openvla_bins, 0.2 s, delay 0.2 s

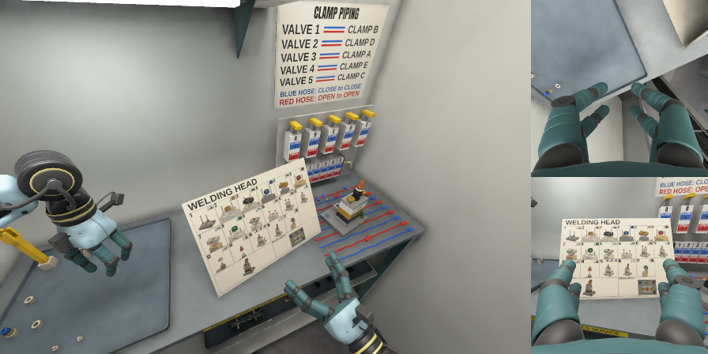R 113 232 447, -51 -59 63, 86 -32 40, 112, tips 19 -66 131, 19 66 131, -19 66 131, -19 -66 131. L -346 185 409, -2 85 52, 99 10 -12, 30, tips 19 23 131, 19 -23 131, -19 -23 131, -19 22 131. Base. Camera 1471, 0 -78 -62

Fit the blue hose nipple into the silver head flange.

128 128 128 128 128 128 255 128 128 128 128 128 128 128 128 128 128 128 128 100 139 130 128 128 125 68 128 128 128 128 128 128 128 128 128 128 128 128 128 128 128
